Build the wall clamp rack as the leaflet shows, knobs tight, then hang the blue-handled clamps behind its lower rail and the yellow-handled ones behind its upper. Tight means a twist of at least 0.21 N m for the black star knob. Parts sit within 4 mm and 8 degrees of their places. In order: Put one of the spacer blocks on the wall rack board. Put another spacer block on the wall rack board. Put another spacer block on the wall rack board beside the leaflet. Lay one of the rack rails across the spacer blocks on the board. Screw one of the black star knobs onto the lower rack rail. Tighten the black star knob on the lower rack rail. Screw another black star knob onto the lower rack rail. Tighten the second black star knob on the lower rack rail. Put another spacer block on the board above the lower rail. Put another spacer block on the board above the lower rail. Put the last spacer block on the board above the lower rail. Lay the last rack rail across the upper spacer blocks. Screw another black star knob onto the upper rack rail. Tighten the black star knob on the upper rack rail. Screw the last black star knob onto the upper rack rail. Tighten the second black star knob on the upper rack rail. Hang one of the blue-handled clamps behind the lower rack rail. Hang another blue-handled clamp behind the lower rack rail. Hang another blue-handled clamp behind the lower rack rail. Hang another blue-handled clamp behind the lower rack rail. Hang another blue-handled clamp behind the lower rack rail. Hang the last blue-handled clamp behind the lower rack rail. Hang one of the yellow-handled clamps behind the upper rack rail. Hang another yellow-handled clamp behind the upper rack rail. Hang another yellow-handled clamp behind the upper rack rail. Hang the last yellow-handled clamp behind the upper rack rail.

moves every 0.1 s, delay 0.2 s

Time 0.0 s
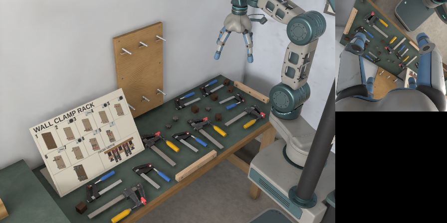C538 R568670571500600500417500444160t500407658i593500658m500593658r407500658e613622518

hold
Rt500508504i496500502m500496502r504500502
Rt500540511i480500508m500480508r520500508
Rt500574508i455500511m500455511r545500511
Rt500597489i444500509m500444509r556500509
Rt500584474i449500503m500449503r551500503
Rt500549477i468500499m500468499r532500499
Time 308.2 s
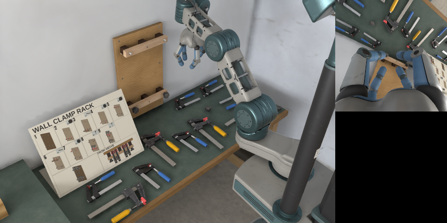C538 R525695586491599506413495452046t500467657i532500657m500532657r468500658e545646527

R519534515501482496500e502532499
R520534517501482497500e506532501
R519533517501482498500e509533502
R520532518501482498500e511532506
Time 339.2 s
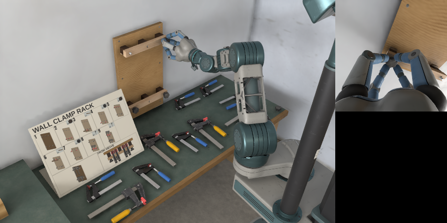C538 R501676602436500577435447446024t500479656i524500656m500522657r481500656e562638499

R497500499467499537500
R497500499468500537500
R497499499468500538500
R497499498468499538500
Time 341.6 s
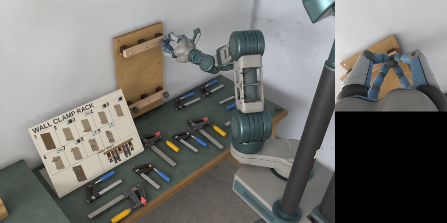C538 R500677602435500576523595520024t500480656i524500656m500522657r481500656e563632505

R501498501t500503499i496500498m499495498r504500498
R501498502502500498500t500499500i501500500m500501500r499500500
R501498502508500492500t500497500i503500500m500503500r497500500
R501498502516500483500t500495500i504500500m500504500r496500500
R501500501525501472500t500496500i503500500
R501501500531501464500i499500500
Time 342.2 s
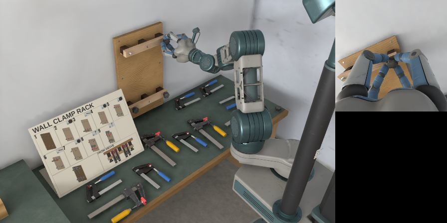C538 R500676602435499576539585534032t500476656i527500656m500527657r476500657e563632505

R501501500534500460500
R501500501535500460500
R501500501535500460500r501500499
R500500500535500460500
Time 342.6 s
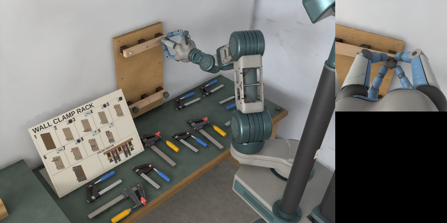C538 R500676603435500576574525563034t500474656i526500656m500528657r475500657e563632505

R500500500535500460500r502500499
R500500500535500460500e498503495
R500499500534500460500
R500500498534500460500r501500500
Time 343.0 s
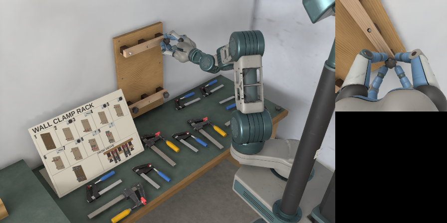C538 R500676603435500576569457559034t500474656i525500656m500528657r475500656e563632504

R501500501535500460500
R500499500535500460500
R500500500535500460500
R500500500535500460500
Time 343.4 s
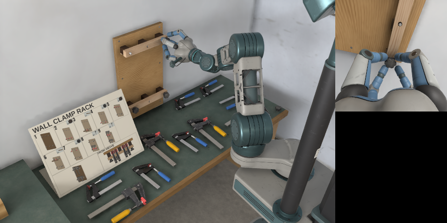C538 R500676602435500576526406522034t500474656i525500656m500528657r476500657e562633503

R500500500535500460500
R500500500535500460500
R501500500535500460500
R500500500535500460500r498500500e499505494
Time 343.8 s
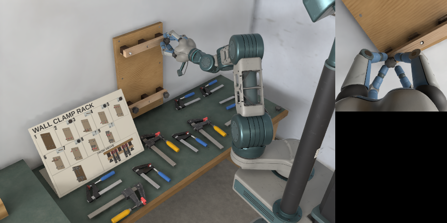C538 R500676602435500576461415466034t500474657i525500656m500528657r476500657e562634503

R500500500535501460500t500499501i502500501r497500501
R500500499535501460500
R501500501535500460500t500499500r498500500
R500500500535500460500t500499500
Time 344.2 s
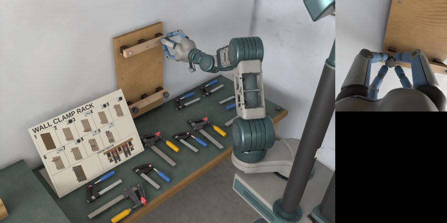C538 R500676602435500576428467439035t500473657i527500657m500528657r474500657e562636501

R500500499535500460500i501500500r499500500
R500500500534500462500m500501500r499500500
R500500500527500469500t500499500
R500500500520501477500
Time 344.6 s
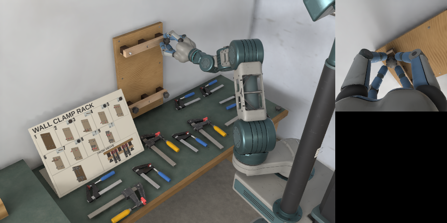C538 R500676602435500576432543441036t500473657i528500657m500528657r473500657e562637500

R500499500511501487500
hold
R500500500
hold
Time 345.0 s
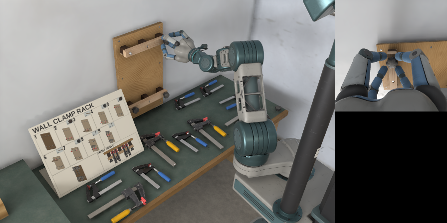C538 R500676603436500576444567452038t500472657i528500657m500528657r472500657e562638499

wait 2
Rt500504500i496500500m500495500r504500500
hold
Rt500504500i496500500
Rt500504500i501500500m500495500r504500500
Rt500504500i501500500m500499500r504500500
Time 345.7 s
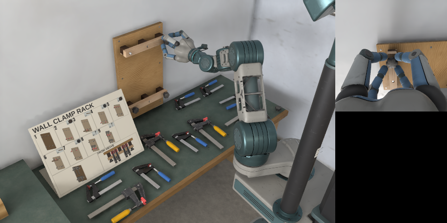C538 R500676603436500576443567452031t500475657i526500657m500525657r475500657e562638499

Rt500504500m500501500r504500500
Rt500499500r504500500
Rt500501500i498500500m500497499r501500500
Rt500505498i491500497m500489496r507500497
Rt500510496i486500494m500484494r512500494
R500500501m500486494
R500500501i488500495
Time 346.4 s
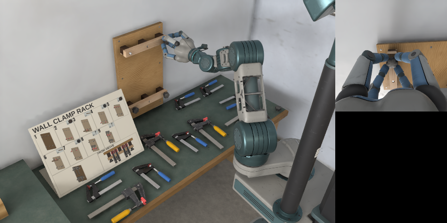C538 R500676602435500576443567452026t500478658i525500657m500523657r480500657e562638499

Ri489500495
R499500501
hold
R500500501i488500495m500486494r512500494
R500500500497500504500t500510495i486500494m500485493r513500493
R500500501490500511500t500511495i484500493m500483492r515500492
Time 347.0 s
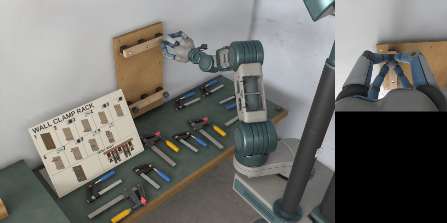C538 R500676603435500576443567452025t500479657i524500657m500523657r480500657e562638499

R500500501482500521500t500510496i486499494m500485493r513500494
R500500500474500530500t500508496i489499495m500486494r511500495
R499500501469500535500t500509496i487499494m500485493r513499494
R499500500468500537500t500511495i485499493m500483492r515499492
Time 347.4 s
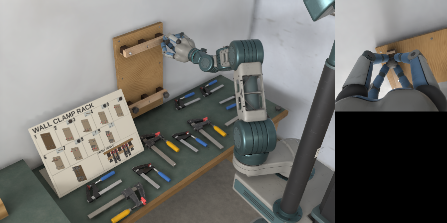C538 R500676603436500576428534439024t500479657i524500657m500522657r480500657e562637500

R499500500468500538500i484499493m500482492r516499492
R499500500468499538500i484499493r516499492
R499499500468499537500i484499493r516499492
R498499500467500537500
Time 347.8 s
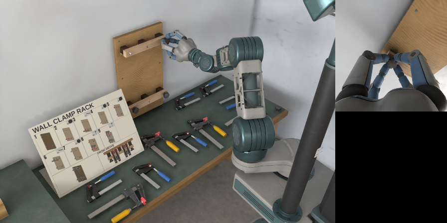C538 R500676603435500576429463440024t500479657i524500657m500522657r481500656e562635502

R498499500467500537500
R499499499468500537500
R498498499468500538500
R498498500468500538500i485499493r516499492
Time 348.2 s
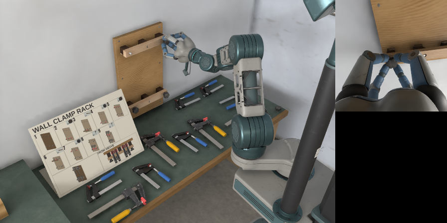C538 R500677603436501576466410472024t500479657i523500657m500522657r481500657e562634503

R498498499468499538500i485499493r516499492
R499497499468499537500i485499493m499483492r516499492
R499497500468500537500i485499493m499483492r516499492
R498497500468500538500i485498493m499483492r516499492
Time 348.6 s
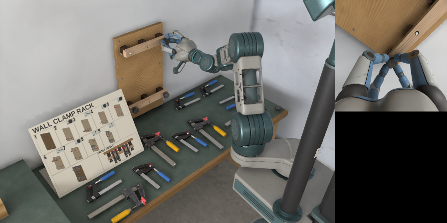C538 R500677603435501576527407524024t500479657i523500657m500522657r480500657e562633504

R499497500468500538500i485498493m499483491r516498491
R499497499468500538500i486498493m499483491r516498491
R499496500469500537500i486498493m499483491r516498491
R500496500469500537500i486498493m499483491r517498491
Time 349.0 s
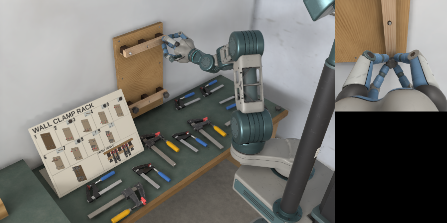C538 R500677603435501576564447555024t500479657i523500656m500522657r480500657e563632505

R500497500468500538500i486498494m499483492r517498492
R500497500468500538500i487498494m499483492r517498492
R500497500468500538500i487498494m499483492r517498492
R500497501468500537500i487498494m498482492r517498492
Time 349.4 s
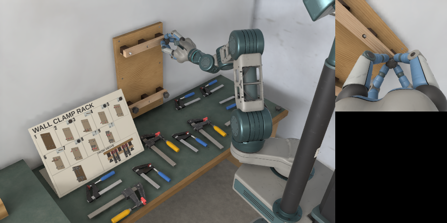C538 R500677603435500576575517564024t500480657i523500656m500522657r480500657e563631506

R501497501468500537500i486498494m498482491r517498491
R501498500468501537500i486498494m498482491r517498491
R501498501472501533500i487498494m498482491r517498491
R501498501478500526500i486498494m498482491r517498492
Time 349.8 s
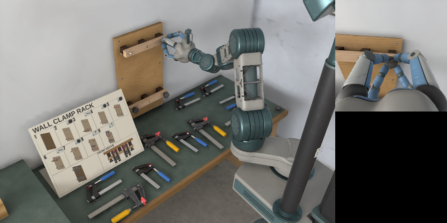C538 R499676603435500576542583536024t500480657i523500656m500523657r480500656e563630507

R501499501486500517500i486498494m498482491r517498492
R501499501494500508500i486498494m498481491r517498492
Ri486498494m498481491r517498492
Ri486498494m498481491r517498492
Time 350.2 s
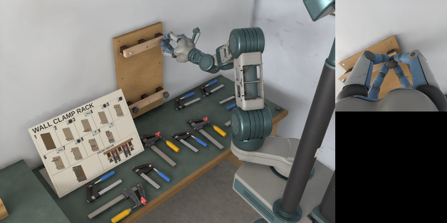C538 R499676603435500576523595520024t500480657i523500657m500523657r480500657e563630507

Ri486498494m498482491r517498491
Rt500505498i493499497m499490496r509499496
R502499501t500499500i499500500m500499500r500500499
R502500500504500495500t500498500i502500500m500502500r498500500
R502500500511500487500t500496500i504500500m500504500r496500500
R501500501520500477500t500496500i505500500m500504500r496500500
R501501501528500468500i503500500m500502499e499503497
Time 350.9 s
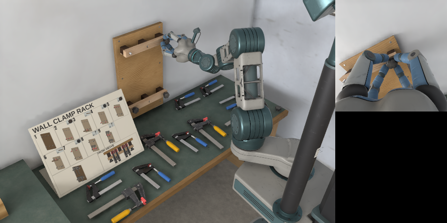C538 R500676603435500576528593524028t500478657i524500657m500525658r477500657e563630507

R500502500533500462500t500498500i500500499m500501499r499500499e499503496
R500501499535500460500i499500500
R500500500535500460500t500498500r499500500
R500500500535500460500i501500500
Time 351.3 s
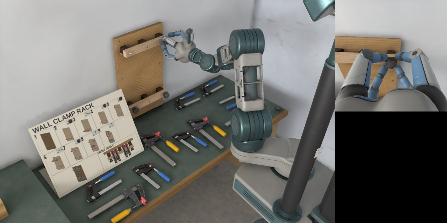C538 R500676603435500576565552556035t500474657i527500657m500528657r474500657e563631506

R500500499535500460500i501500500
R500500500535500460500t500499500r499500500
R500500500535500460500
R500500500535500460500
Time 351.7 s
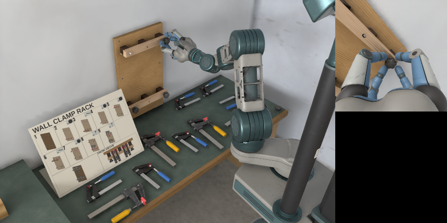C538 R500676603435500576574476563037t500473657i528500657m500528657r473500657e563631506

R500500500535500460500i500500501r499500501
R500500500535500460500
R500500500535500460500
R500500500535500460500
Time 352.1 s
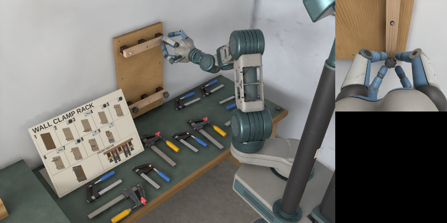C538 R500676603435500576532409527037t500472657i528500657m500528657r472500657e563631506

R501500500535501460500
R501500500535501460500e498503494
R500500500534500460500
R500500500534500460500
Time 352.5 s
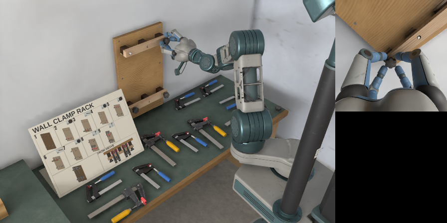C538 R500676603435500576481403484037t500472657i528500658m500528657r472500658e563632505

R501500501535500460500
R500500500535500460500
R500500499535500460500
R500500500535500460500
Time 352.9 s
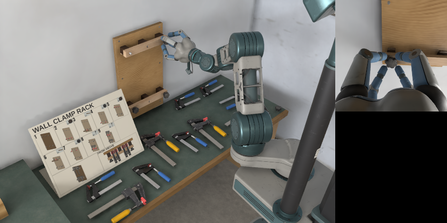C538 R500676603435500576431458441037t500472657i528500658m500528657r472500658e562633504

R500500500535500460500
R500500500535500460500
R500500500531500465500
R500500500524500473500
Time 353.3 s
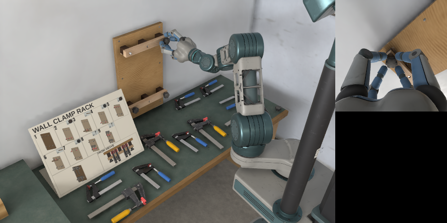C538 R500676603435500576427526437037t500472657i528500658m500528657r472500658e562634503

R500500500515500483500
R500500500507500492500
hold
hold
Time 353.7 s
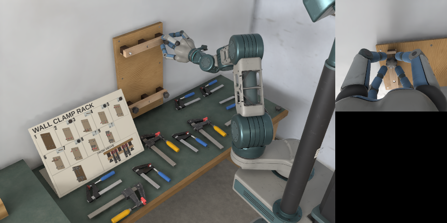C538 R500676603435500576443567451037t500472657i528500658m500528657r472500658e562634503

Rt500504501i494500500m500496501r506500500
hold
Rt500505500m500495500r506500500
Rt500506500i499500500m500494500r506500500
